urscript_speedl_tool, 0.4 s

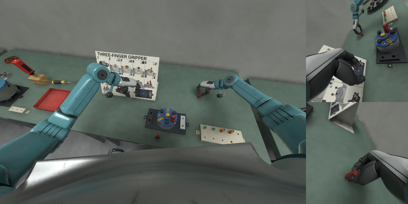R 349 600 449, 0 100 0, -65 0 76, 12, tips 15 31 125, 24 58 125, 7 57 126. L -118 479 353, 0 100 0, -87 0 -49, 30, tips 15 -24 124, 24 -70 125, 6 -69 125. Base. Camera 651, 0 85 53, 100 0 0

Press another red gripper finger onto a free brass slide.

speedl(in_tool([0.000, 0.000, -0.018, 0.00, 0.00, 0.00]), a=5) # right
rq_move(255) # right
set_thumb([0.004, 0.022, -0.009]) # right
set_index([-0.001, -0.009, -0.002]) # right
set_middle([-0.001, -0.008, -0.002]) # right
speedl(in_tool([0.000, 0.000, 0.000, 0.00, 0.00, 0.00]), a=5) # left
rq_move(175) # left
set_thumb([0.000, 0.000, 0.000]) # left
set_index([0.000, 0.000, 0.000]) # left
set_middle([0.000, 0.000, 0.000]) # left
set_base([0.000, 0.000, 0.000])
